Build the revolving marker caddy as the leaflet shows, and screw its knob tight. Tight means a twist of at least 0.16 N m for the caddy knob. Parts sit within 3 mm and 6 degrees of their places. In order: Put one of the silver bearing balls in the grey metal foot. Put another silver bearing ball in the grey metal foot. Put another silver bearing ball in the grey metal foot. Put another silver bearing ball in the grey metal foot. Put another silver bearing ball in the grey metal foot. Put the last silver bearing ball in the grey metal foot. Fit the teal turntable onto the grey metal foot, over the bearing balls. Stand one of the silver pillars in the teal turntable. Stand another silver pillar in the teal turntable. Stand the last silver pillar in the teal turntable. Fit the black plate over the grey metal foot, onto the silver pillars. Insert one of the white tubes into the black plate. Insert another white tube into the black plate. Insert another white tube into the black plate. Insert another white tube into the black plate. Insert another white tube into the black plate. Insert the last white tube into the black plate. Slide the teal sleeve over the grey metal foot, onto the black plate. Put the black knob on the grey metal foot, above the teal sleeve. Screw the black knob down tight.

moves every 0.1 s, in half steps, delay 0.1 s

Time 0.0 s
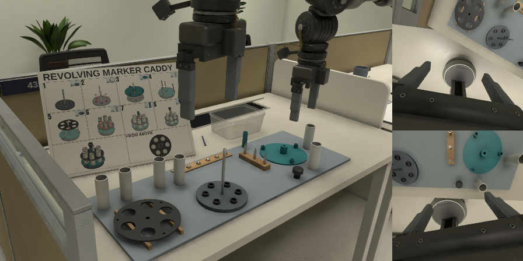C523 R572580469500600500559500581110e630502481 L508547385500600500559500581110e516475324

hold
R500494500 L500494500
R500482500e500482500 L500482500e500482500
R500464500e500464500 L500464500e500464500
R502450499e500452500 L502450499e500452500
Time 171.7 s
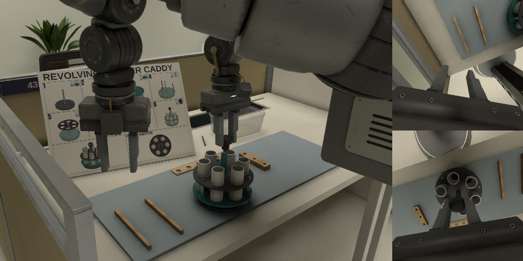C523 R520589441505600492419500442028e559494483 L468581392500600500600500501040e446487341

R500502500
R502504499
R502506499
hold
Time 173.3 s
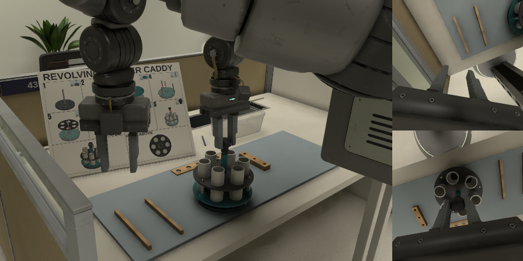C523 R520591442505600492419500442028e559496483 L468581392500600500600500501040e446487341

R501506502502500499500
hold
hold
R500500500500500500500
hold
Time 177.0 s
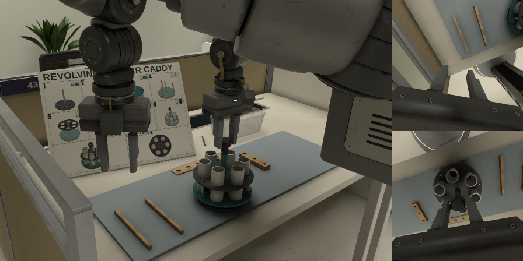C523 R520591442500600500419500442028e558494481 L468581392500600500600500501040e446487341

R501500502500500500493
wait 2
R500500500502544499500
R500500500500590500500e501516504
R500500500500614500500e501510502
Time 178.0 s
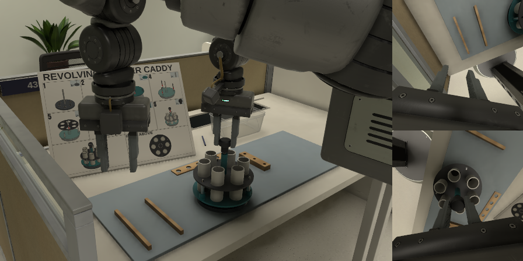C523 R520591442500600500408500538028e558496482 L468581392500600500600500501040e446486341

R500500500500610500500e500500500
R500500500500586500500
R500500500500558500500
R500500500500542500500
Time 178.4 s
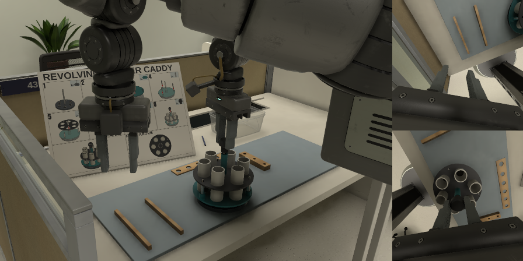C523 R520591442500600500452500588028e558497482 L468581392500600500600500501040e446487341

R500500500500538500500e500494500
R500500500500538500500e497478492
R500500500500542500500
R500500500500568500500
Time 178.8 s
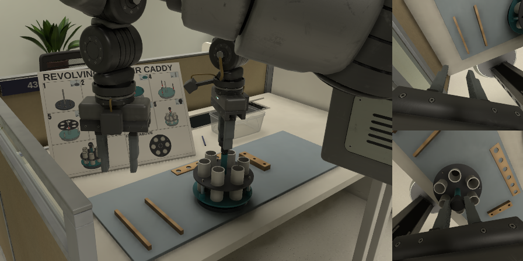C523 R520591442500600500479500598028e558496482 L468581392500600500600500501040e446487341

R500500500500588500500
R500500500500566500500
R500500500500530500500
hold
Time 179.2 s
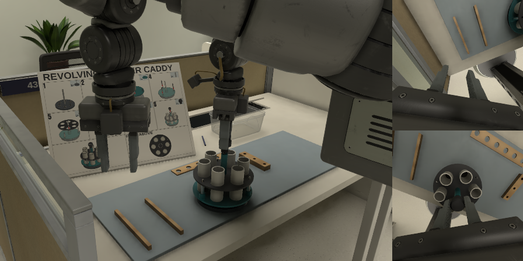C523 R520591442500600500525500597028e558498482 L468581392500600500600500501040e447487341

hold
R502500499500498500514
R502500499500498500510
hold
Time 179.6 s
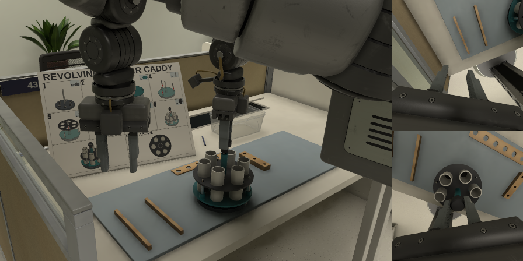C523 R520591442500600500525500597035e558499482 L468581392500600500600500501040e447487341

R500500500
hold
hold
R500500500500494500500
R500500500500456500500e499488498
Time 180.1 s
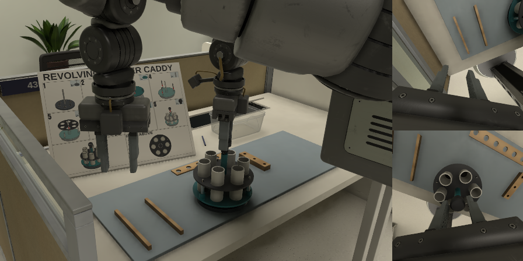C523 R520591442500600500525500597038e558499482 L468581392500600500600500501040e447487341

R500500500500412500500
R500500500500388500500e497472492
R502500499500384500500
R501498502500384500500
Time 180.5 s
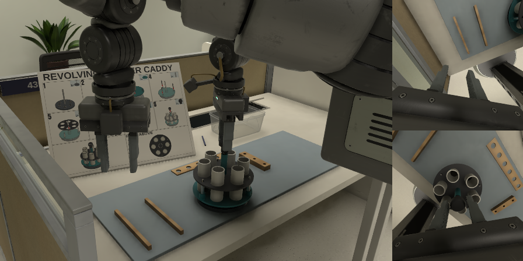C523 R520591442500600500475500597038e558495481 L468581392500600500600500501040e446487341

R500498500500382500500e496476491
R500500500500382500500
R500500500500384500500
R500500500500384500500e497474488
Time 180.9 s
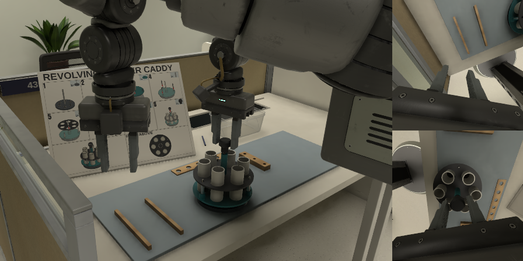C523 R520591442500600500412500548038e557491479 L468581392500600500600500501040e446486341

R500498500500384500500
R503500501500384500500
R503500501500382500500e496478486
R500500500500384500500
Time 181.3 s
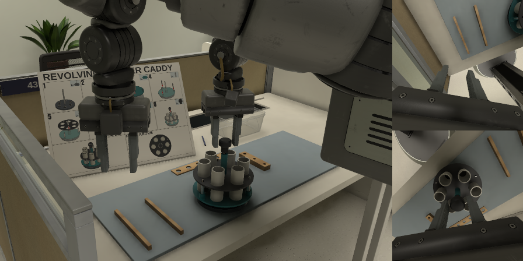C523 R520591442500600500409500459038e556485476 L468581392500600500600500501040e446487341

R500498500500384500500e495472482
R500500500500382500500
R500498500500382500500
R500500500498384501500
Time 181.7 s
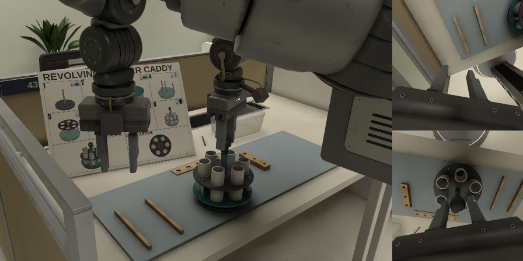C523 R520591442500600501460501408038e555481473 L468581392500600500600500501040e446487341

R500500500498384501500e501492497
R500500500500384500500
R500500500500384500500e501502502
R500500500500384500500
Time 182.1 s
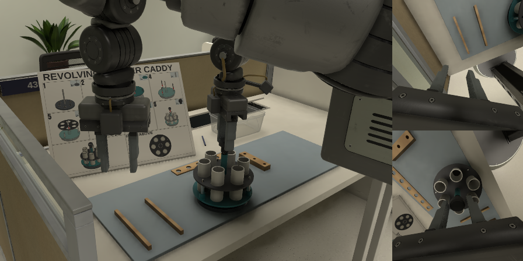C523 R520591442500600500539500408038e554479471 L468581392500600500600500501040e446486341

R500500500500384500500e502502503
R500498500500382500500e501500502
R500500500500384500500
R500500500500384500500e501504504
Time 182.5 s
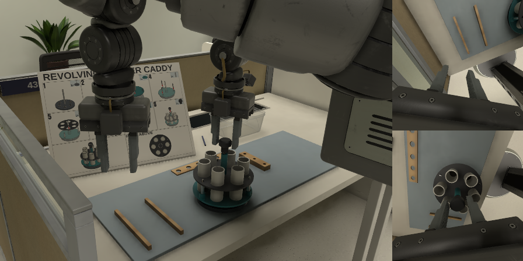C523 R520591442500600500594500466038e555479472 L468581392500600500600500501040e446487341

R500500500500384500500
R501500502500384500500
R501500502500390500500
R502498499500430500500
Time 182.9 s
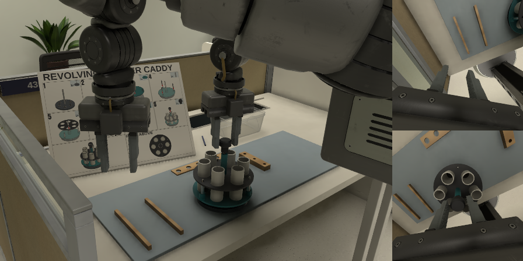C523 R520591442500600500589500546038e554478471 L468581392500600500600500501040e446486341

R502498499500472500500
hold
R500500500500500500486
hold
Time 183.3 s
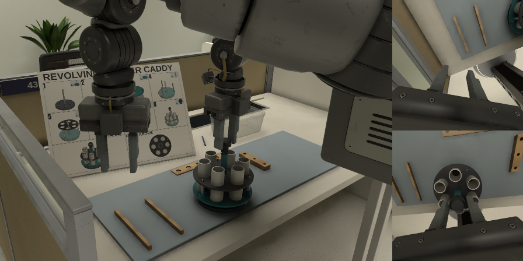C523 R520591442500600500570500572038e554476469 L468581392500600500600500501040e446487341

hold
hold
R500500500500508500500
R500500500500546500493
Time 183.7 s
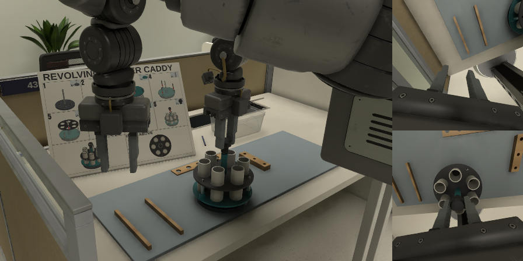C523 R520591442500600500570500572028e554476469 L468581392500600500600500501040e446486341

R500500500500586500504
R500500500500610500500
R500500500500616500500e505516516
R500500500500616500500
